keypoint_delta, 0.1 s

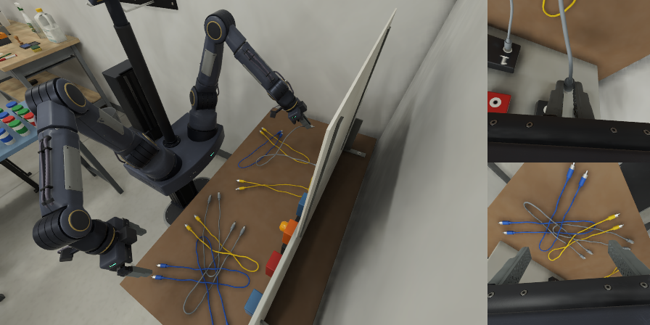R -311 593 207, 27 96 12, -40 0 92, 110. L 249 656 776, 64 77 -9, 15 0 99, 13. Base. Camera 1652, -5 76 65, 100 6 0

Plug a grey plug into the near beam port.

R500500500 L519492511495500460493499487
